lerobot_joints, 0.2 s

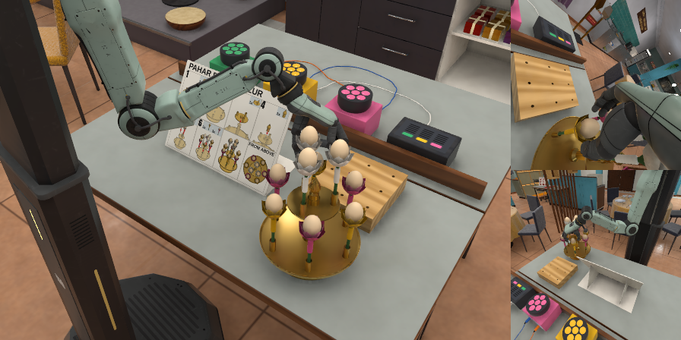R joints 40 4 115 -18 -81 -4, 421 -377 258, -22 -23 -95, 70 -71 1, 66, tips 20 13 149, 31 99 150, 8 99 150, -13 49 80. Torso joints 837. Base. Camera -371 -978 1060, 52 54 -66, 72 -69 0
{"j1.pos": 40.4, "j2.pos": 4.1, "j3.pos": 114.8, "j4.pos": -18.2, "j5.pos": -81.3, "j6.pos": -4.3, "grip.pos": 58, "thumb_x.pos": 19.9, "thumb_y.pos": 13.1, "thumb_z.pos": 148.8, "index_x.pos": 31.0, "index_y.pos": 98.7, "index_z.pos": 150.4, "middle_x.pos": 8.4, "middle_y.pos": 98.6, "middle_z.pos": 149.9, "ring_x.pos": -13.4, "ring_y.pos": 48.6, "ring_z.pos": 79.6, "t1.pos": 837.1, "forward.pos": 0.0, "left.pos": 0.0, "turn_left.pos": 0.0}

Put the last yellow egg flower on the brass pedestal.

{"j1.pos": 37.9, "j2.pos": 6.6, "j3.pos": 117.4, "j4.pos": -19.0, "j5.pos": -87.5, "j6.pos": -3.1, "grip.pos": 58, "thumb_x.pos": 20.0, "thumb_y.pos": 12.4, "thumb_z.pos": 148.8, "index_x.pos": 31.0, "index_y.pos": 99.7, "index_z.pos": 150.4, "middle_x.pos": 8.3, "middle_y.pos": 98.8, "middle_z.pos": 149.9, "ring_x.pos": -13.4, "ring_y.pos": 48.6, "ring_z.pos": 79.7, "t1.pos": 837.1, "forward.pos": 0.0, "left.pos": 0.0, "turn_left.pos": 0.0}
